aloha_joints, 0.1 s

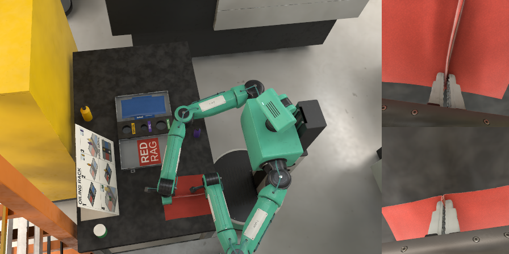R joints 88 -10 -95 61 -90 85 -108, 598 186 13, 0 0 -100, -1 -100 0, 2. L joints 84 52 -93 138 -98 87 -94, 378 186 13, 0 0 -100, -1 -100 0, 7. Torso joints 559. Base. Camera 654 700 1842, -12 -44 -89, -99 16 6
[1.474, 0.906, -1.629, 2.407, -1.714, 1.525, -1.642, 0.06, 1.535, -0.180, -1.651, 1.070, -1.573, 1.487, -1.881, 0.02, 0.559, 0.000, 0.000, 0.000]

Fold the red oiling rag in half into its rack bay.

[1.468, 0.907, -1.634, 2.405, -1.723, 1.520, -1.644, 0.07, 1.531, -0.185, -1.653, 1.060, -1.571, 1.489, -1.887, 0.00, 0.558, 0.000, 0.000, 0.000]
